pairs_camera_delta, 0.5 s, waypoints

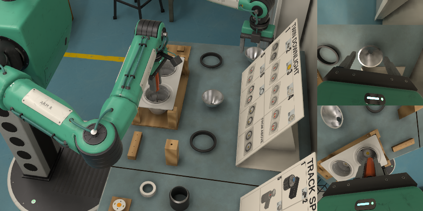R -10 -70 1310, 7 67 74, -46 68 -57, 25. L 364 -203 1524, 6 67 74, 93 23 -28, 87. Base. Camera 1868, -6 -67 -74

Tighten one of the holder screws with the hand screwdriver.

R: position x=+0 y=+3 z=+3 rotation rx=+1.2 ry=+12.4 rz=+13.8 grip=-25 | L: position x=+0 y=+0 z=+0 | base forward=+0 left=+0 turn_left=+0.0
